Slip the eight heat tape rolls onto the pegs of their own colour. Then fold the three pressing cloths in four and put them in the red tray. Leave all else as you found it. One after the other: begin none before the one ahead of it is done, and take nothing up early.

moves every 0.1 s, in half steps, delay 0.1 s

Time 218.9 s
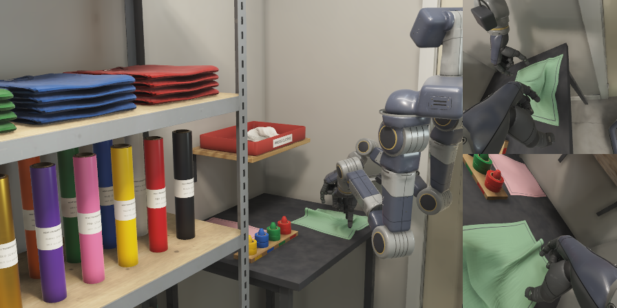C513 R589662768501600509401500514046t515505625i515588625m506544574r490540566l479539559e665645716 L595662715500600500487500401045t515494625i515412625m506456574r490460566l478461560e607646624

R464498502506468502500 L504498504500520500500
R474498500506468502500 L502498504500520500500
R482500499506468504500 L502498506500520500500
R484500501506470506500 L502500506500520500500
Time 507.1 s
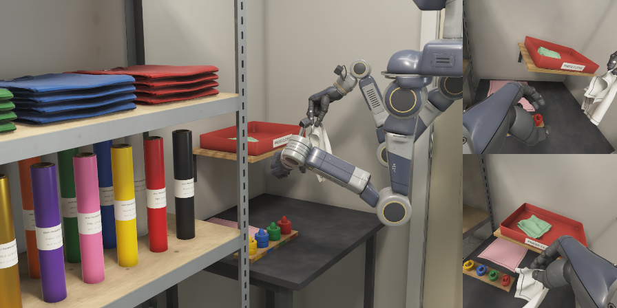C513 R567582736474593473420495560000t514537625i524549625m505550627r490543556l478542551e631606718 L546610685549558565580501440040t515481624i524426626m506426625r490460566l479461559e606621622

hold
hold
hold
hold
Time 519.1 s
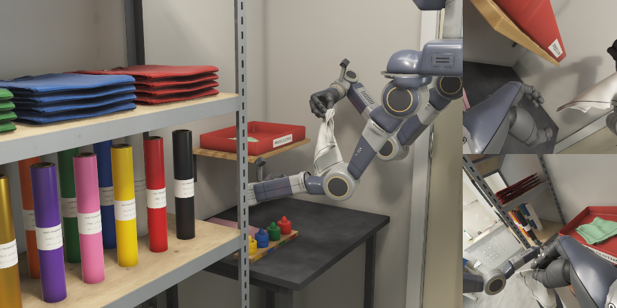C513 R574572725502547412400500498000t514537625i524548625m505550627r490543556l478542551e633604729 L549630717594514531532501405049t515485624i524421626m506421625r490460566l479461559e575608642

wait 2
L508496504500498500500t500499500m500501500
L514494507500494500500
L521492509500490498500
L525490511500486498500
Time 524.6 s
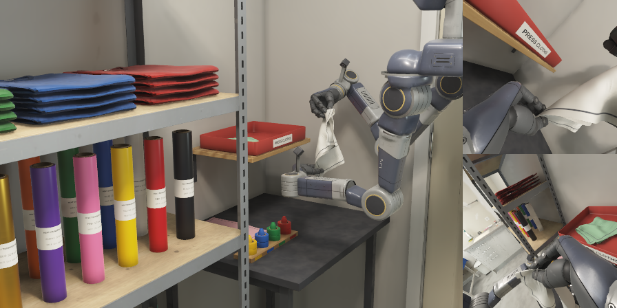C513 R574572725502547412400500498000t514537625i524548625m505550627r490543556l478542551e633604729 L570623732583511555555500417000t514465625i524452625m506450626r490460563l479461557e601620631

Lr500500497
Lr500500497l501499498
Lr500500497l500500498
Ll500500498
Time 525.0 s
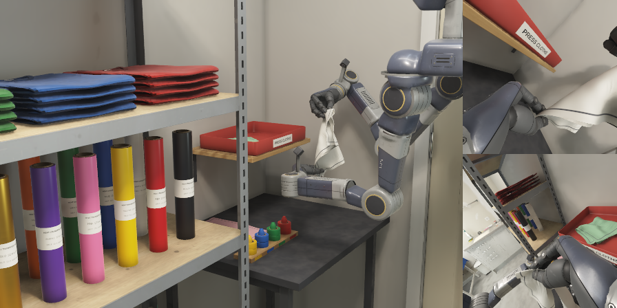C513 R574572725502547412400500498000t514537625i524548625m505550627r490543556l478542551e633604729 L570623732583511555555500417000t514465626i522451625m508450626r490460560l479460554e601620631

Lr500499497l500500498
Lt503474490r500500498
Lt502482493i500505498m497505496r500500501l501500500
Lt501500498i502490501m499490499l500500502
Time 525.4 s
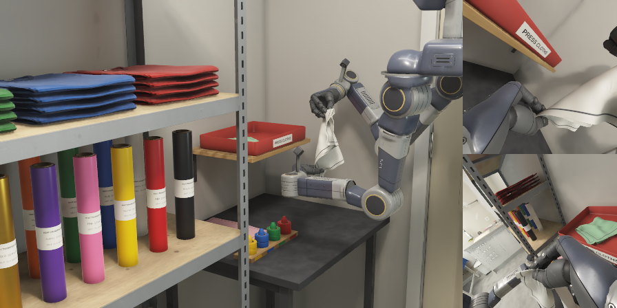C513 R574572725502547412400500498000t514537625i524548625m505550627r490543556l478542551e633604729 L570623732583511555555500417000t514465625i523451625m508450626r490460558l479460553e601620631

Lt501514499i501478501m499478500r500500505l500501505
Lt501518500i501477501m499480500
Lt500515500i500483499m499485500
Lr500500502l500500502
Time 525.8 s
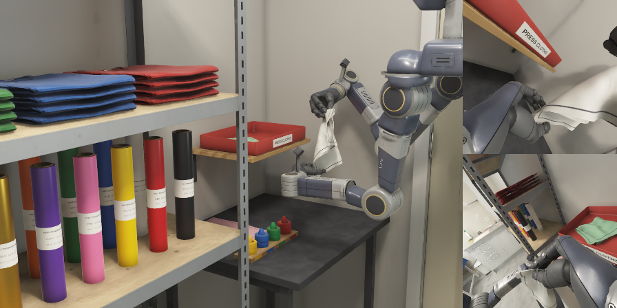C513 R574572725502547412400500498000t514537625i524548625m505550627r490543556l478542551e633604729 L570623732583511555555500417036t515479624i524428626m506428625r490460563l479461557e601620631

Lr500500502
Lr500500502l500500502
hold
Lr500500501
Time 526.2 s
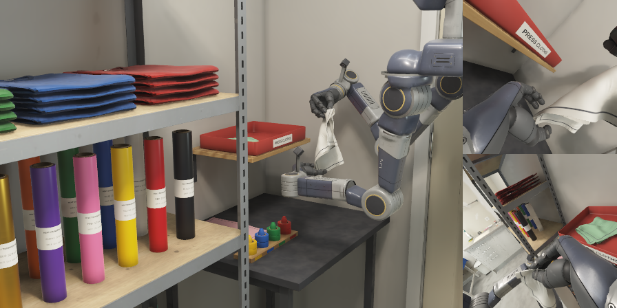C513 R574572725502547412400500498000t514537625i524548625m505550627r490543556l478542551e633604729 L570623732583511555555500417041t515481624i524425625m506425625r491460565l479461559e601620631

Lt500499500
hold
hold
R502500500502504500500 L492500493t500504500i500497500m500496500
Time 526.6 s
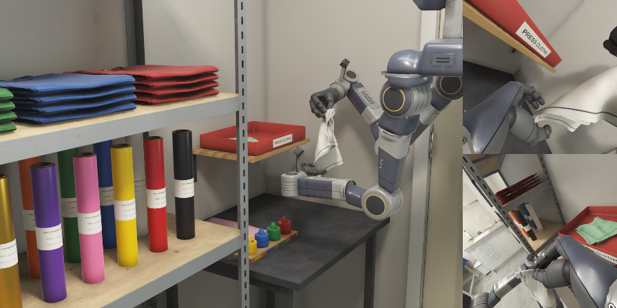C513 R574572725502547412400500498000t514537625i524548625m505550627r490543556l478542551e633604729 L570623732583511555555500417040t515481624i524425625m506425625r491460566l479461560e601620631

R500500504502508500500e510504507 L483500485t500511500i500490500m500489500
R500502506502512500500e519508509 L470500476
R502504506502514500500 L462500470m500494500
R502504506502516500500e518512503 L462496468
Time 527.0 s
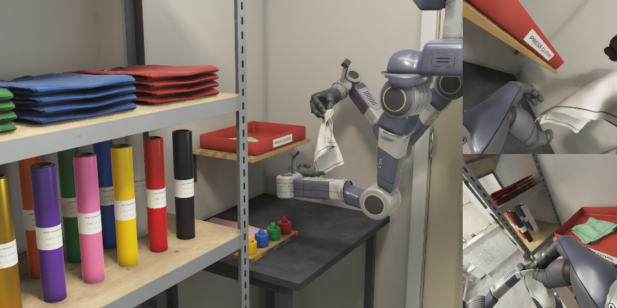C513 R574572727495548412400500506000t514537625i524548625m505550627r490543556l478542551e636605730 L564623728583511555555500417060t515491624i524416625m506415625r491460566l479461560e599619632

R502502506500516500500 L466492466500498500500
R502500506502516500500e520510505 L470490466500496500500
R502502508502516500500 L476486463500494502500
R502504506502516500500 L481484459500490502500
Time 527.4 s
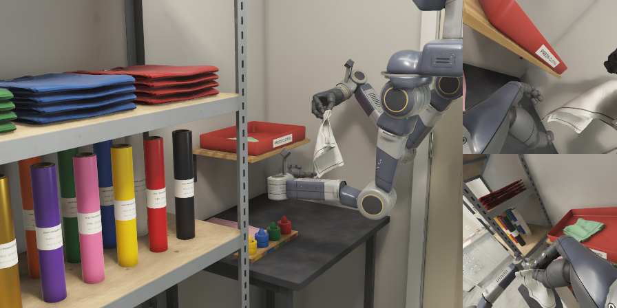C513 R573573729484549414402500518000t514537625i524548625m505550627r490543556l478542551e641608730 L557621720581511557557500418062t515492624i524415625m506415626r491460566l479461560e598619632

R500504506502516500500 L483482457498488502500
R500504506502516498500 L485480459498488502500
R500502506502516500500 L485478459500488502500
R502504506502516500500 L485474459498488502500
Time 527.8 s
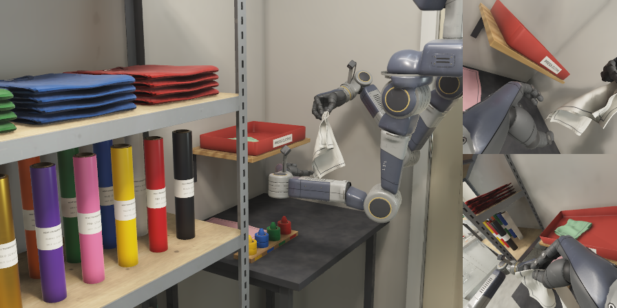C513 R573574730474550418405500530000t514537625i524548625m505550627r490543556l478542551e643610729 L553617712575513564565501424062t515492624i524415625m506415626r491460566l479461560e602620628

R502504504502516500500 L488470461498488502500
R500504504502516500500 L492464468498486502500
R500504504502516500500 L496460474498486500500
R502504504502516500500 L499456478500486500500
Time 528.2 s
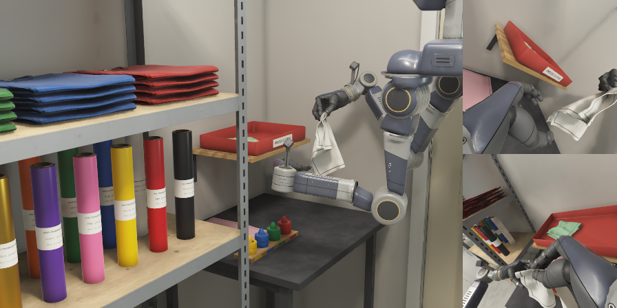C513 R572576732464551422409500542000t514537625i524548625m505550627r490543556l478542551e646612726 L550610705568516572572500431062t515492624i524415625m506415626r491460566l479461560e606621625

R502502504502516500500 L499454480500488502500
R500502504502514500500 L499456482498488502500
R500502504502512500500 L499464482498490502500
R502502502502510500500 L501472486500492502500
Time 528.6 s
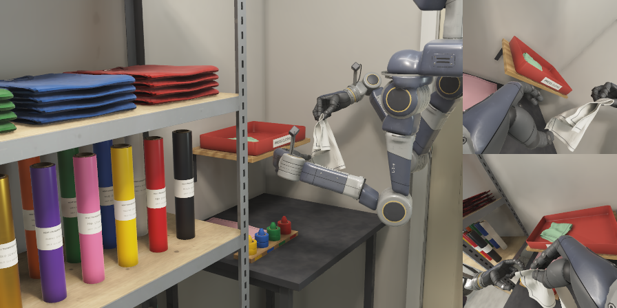C513 R572576733456553427414500551000t514537625i524548625m505550627r490543556l478542551e648613724 L549601701561517577579500438062t515492624i524415625m506415626r491460566l479461560e608621623

R502502500500508500500 L501478490500494500500
L502488494
hold
L502498500
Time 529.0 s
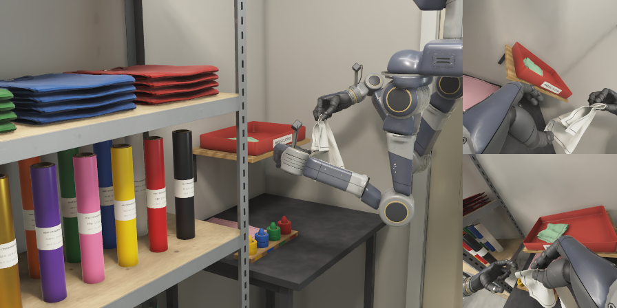C513 R572577733454553429416500554000t514537625i524548625m505550627r490543556l478542551e649614723 L549598700559517579580500440062t515492624i524415625m506415626r491460566l479461560e609621623

hold
hold
R502498498
hold
hold
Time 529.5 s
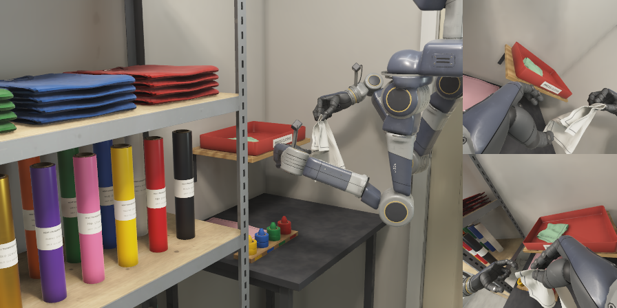C513 R572577733454553429416500554000t514537625i524548625m505550627r490543556l478542551e648614723 L549598700559517579580500440062t515492624i524415625m506415626r491460566l479461560e609621623

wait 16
L506500506502502500500t500495500i500504500m500503500
L511500513504506498500i500502500m500502499
L517500519506508496500t500489500i499505500m500505499r500499498l500499498
L523498523506510496500t500498500i500501500m500501500r499500500l501500500
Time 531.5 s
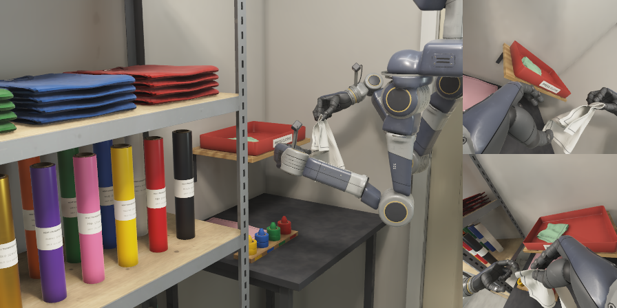C513 R572577733454553429416500554000t514537625i524548625m505550627r490543556l478542551e648614723 L551598702561515578578500438055t515487624i524418625m506417625r491460566l479461560e608621623

L526498526506512494500t500491500i500506500m500505500r500500499l500500499
L526498528508512494500t500503500i501500500m500501500r500500501l500500501
L526500526508510496500i500499500r500500501
L526502526506510496500
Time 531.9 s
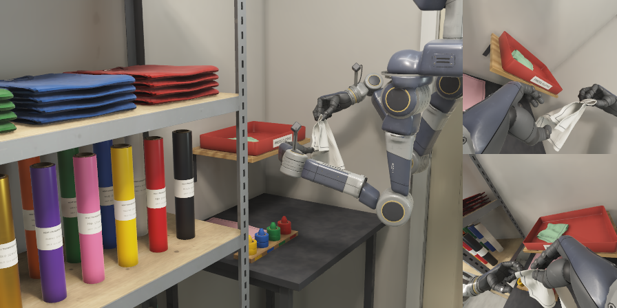C513 R572577733454553429416500554000t514537625i524548625m505550627r490543556l478542551e648614723 L556598708568509573573500431047t515483624i524421625m506420625r490460565l478461559e608621623

L528500528504508496500
L528498530504506496500
L530500528
L530500528502502500500
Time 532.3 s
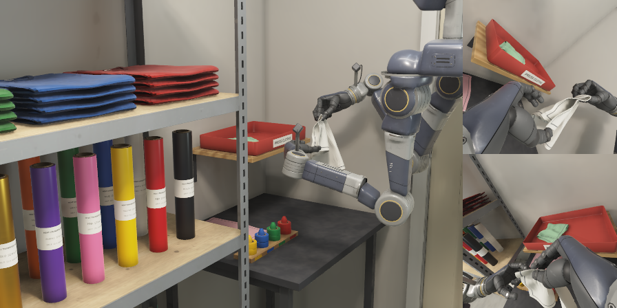C513 R572577733454553429416500554000t514537625i524548625m505550627r490543556l478542551e648614723 L562598714573504569569500427051t515486624i524420625m506420625r490460566l478461560e608621623

L528500524
L523500521
L519498515
L513498511
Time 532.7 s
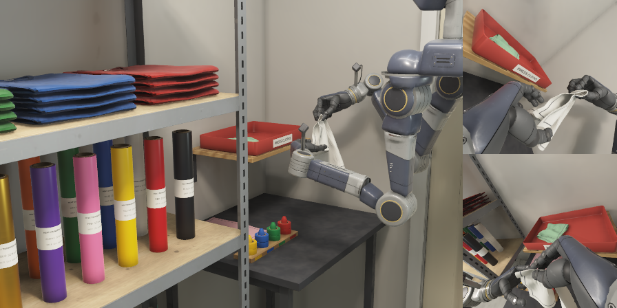C513 R572577733454553428416500554000t514537625i524548625m505550627r490543556l478542551e648614723 L568598720573504568568501427051t515486624i524420625m506420625r490460566l478461560e609621622

hold
hold
hold
Lt500495500i500505500m500504500
hold
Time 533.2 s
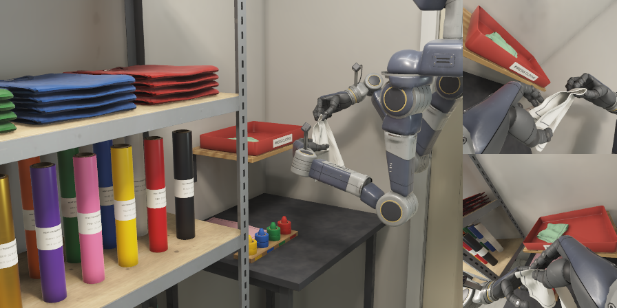C513 R572577733454553428416500554000t514537625i524548625m505550627r490543556l478542551e648614723 L568598721573504568568501427051t515486624i524420625m506420625r490460566l478461560e609621622

Lt500495500i500505500m500504500
Lt500496500i500505500m500504500
Lt500497500i500505500m500504500
Lt500497500i500505500m500504500
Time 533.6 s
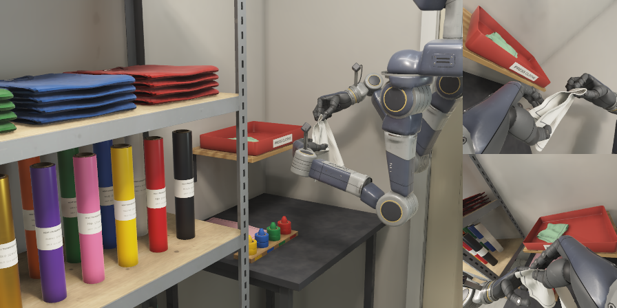C513 R572577733454553428416500554000t514537625i524548625m505550627r490543556l478542551e648614723 L568598721573504568568501427038t515480624i524427625m506426625r490460566l478461560e609621622

Lt500497500i500505500m500504500
Lt500497500i500505500m500504500
Lt499496500i500505500m500504500
Li500505500m500504500
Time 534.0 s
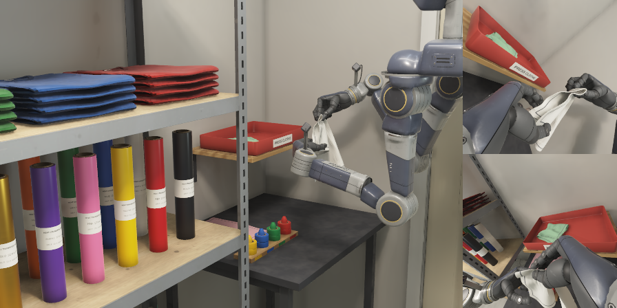C513 R572577733454553428416500554000t514537625i524548625m505550627r490543556l478542551e648614723 L568598721573504568568501427029t516476624i524433625m506431625r490460566l478461560e609621622

Lt500496500i500505500m500504500
Lt500496500i500505500m500504500
Lt500496500i500505500m500504500
Lt500496500i500505500m500504500
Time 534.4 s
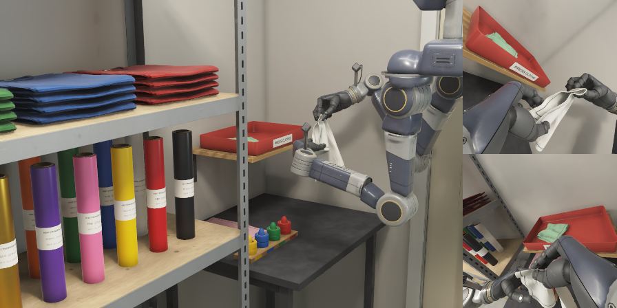C513 R572577733454553428416500554000t514537625i524548625m505550627r490543556l478542551e648614723 L568598721573504568568501427019t515472624i524440626m506436625r490460566l478461560e609621622

Lt500496500i500506500m500504500
Lt500496500i500506500m500504500
Lt500496500i500506499m500504500
Lt500496500i500506499m500504500
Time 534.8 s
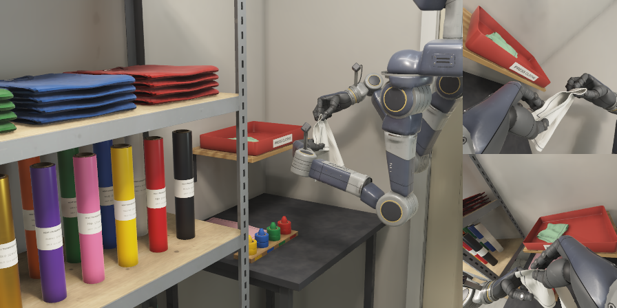C513 R572577733454553428416500554000t514537625i524548625m505550627r490543556l478542551e648614723 L568598721573504568568501427008t515467624i524447626m506441625r490460566l478461560e609621622

Lt500496500i500505499m500504500
Lt500495500i500504499m500504500
Lt500495500m500504500
Lt500494499m500504500
